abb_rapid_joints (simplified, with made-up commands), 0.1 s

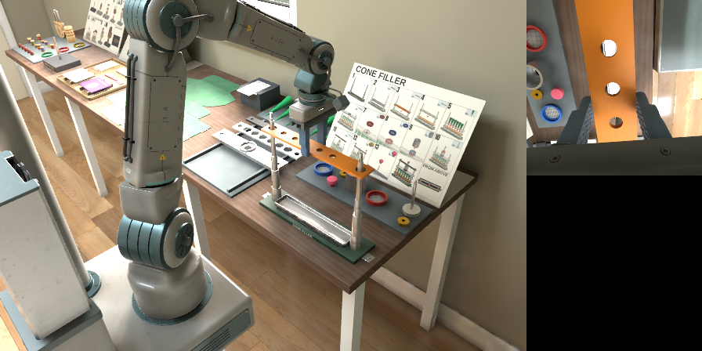R joints -27 14 -29 110 8 59 83, 492 9 247, 0 0 -100, -100 -1 0, 45. Torso joints 430. Base. Camera -185 -634 832, 51 64 -58, 74 -66 -7
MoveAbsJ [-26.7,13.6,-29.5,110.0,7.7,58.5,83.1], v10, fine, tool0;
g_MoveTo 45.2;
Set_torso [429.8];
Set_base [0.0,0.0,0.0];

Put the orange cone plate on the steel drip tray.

MoveAbsJ [-25.9,16.0,-28.7,112.7,9.4,53.6,81.6], v200, fine, tool0;
g_MoveTo 35.3;
